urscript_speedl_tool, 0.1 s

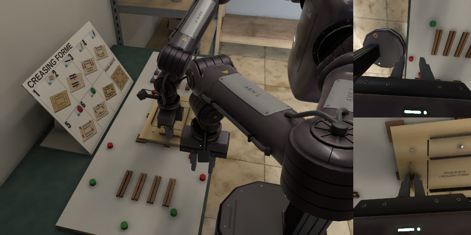R -26 689 668, 0 100 0, 22 0 98, 8. L 64 596 458, 0 100 0, -98 0 22, 32. Base. Camera 733, 0 68 73, 100 0 0

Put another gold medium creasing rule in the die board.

speedl(in_tool([-0.001, -0.004, -0.043, 0.00, 0.00, 0.00]), a=5) # right
rq_move(234) # right
speedl(in_tool([0.000, 0.000, 0.000, 0.00, 0.00, 0.00]), a=5) # left
rq_move(180) # left
set_base([0.000, 0.000, 0.00])
